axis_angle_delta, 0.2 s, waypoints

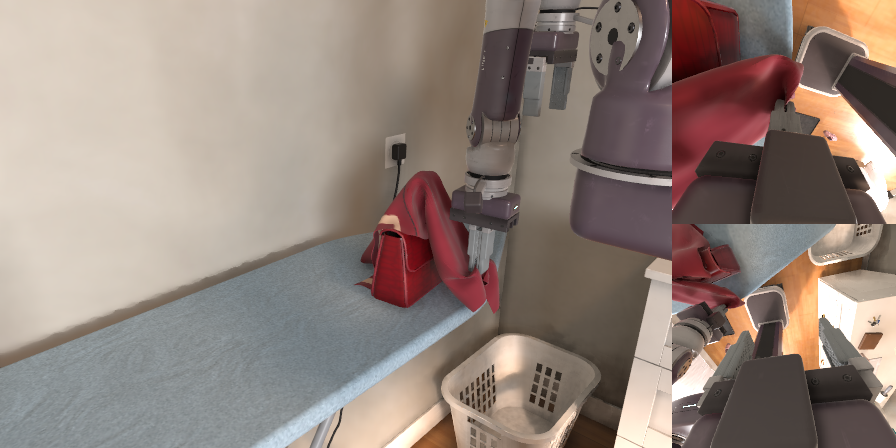R 338 -221 1179, 0 0 -100, 0 -100 0, 94. L 324 -11 947, 1 0 -100, -99 -12 -1, 2. Camera -63 704 1311, 66 -66 -35, -71 -71 -1

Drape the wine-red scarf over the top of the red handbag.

right position: 0.1 0.1 0.0
left position: 0.2 -0.1 0.0; rotation: -0.66 -0.75 -0.05 0.8; gripper: 0.1
